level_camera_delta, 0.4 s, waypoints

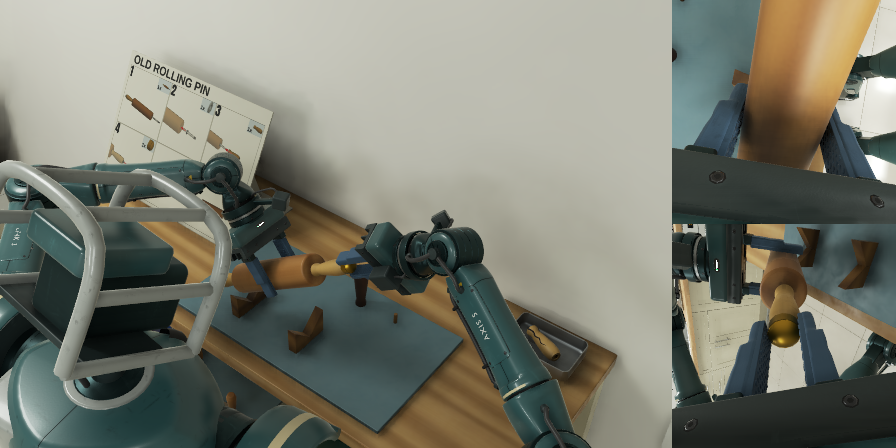R 19 831 924, -64 57 51, 64 77 -6, 23. L -97 949 1018, 45 82 -36, -63 0 -78, 54. Base. Camera 1957, 0 63 78, 100 1 0

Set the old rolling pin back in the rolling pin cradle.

R501500499469528525477 L499498500500500500490 B500500500
